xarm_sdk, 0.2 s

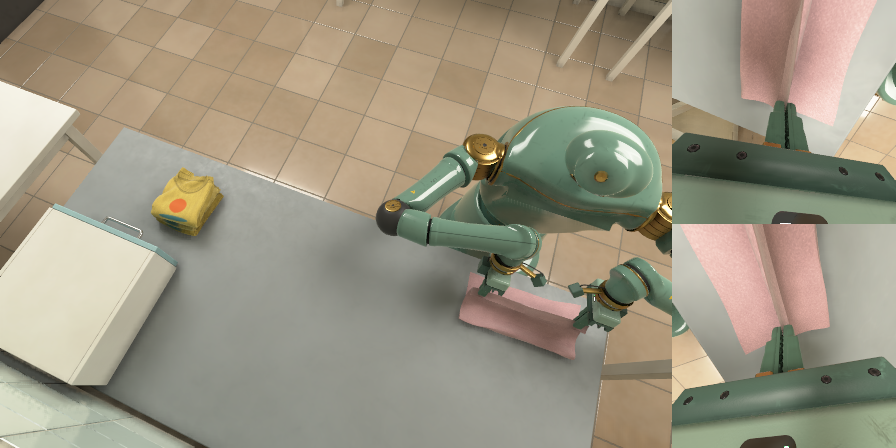R 494 -112 54, 31 2 -95, 95 0 31, 2. L 483 133 53, 31 1 -95, -95 1 -31, 2. Base. Camera 850 -365 1060, -35 -17 -92, -38 92 -2
right.set_servo_cartesian([493.6, -112.0, 54.0, 161.7, -0.9, 90.4])
right.set_gripper_position(15)
left.set_servo_cartesian([483.4, 132.8, 52.8, -161.7, 0.9, -90.3])
left.set_gripper_position(15)
base.move(0.0, 0.0, 0.0)

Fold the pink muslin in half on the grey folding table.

right.set_servo_cartesian([484.0, -112.2, 43.3, 160.7, -0.9, 90.4])
right.set_gripper_position(0)
left.set_servo_cartesian([474.9, 132.6, 42.1, -160.7, 0.9, -90.2])
left.set_gripper_position(0)
base.move(0.1, 0.2, 0.0)
